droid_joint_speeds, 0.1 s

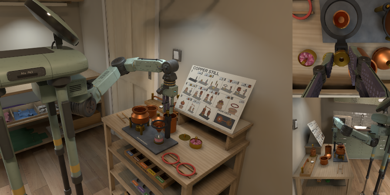R joints -27 111 78 104 -113 -96 -80, 634 -222 199, 0 0 -100, -1 100 0, 28. Torso joints 621. Base. Camera -121 -1011 715, 56 74 -38, 80 -61 0

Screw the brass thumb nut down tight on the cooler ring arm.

[0.00, 0.00, 0.00, 0.00, 0.00, 0.00, 0.00, 0.84, 0.000, 0.000, 0.000, 0.00]
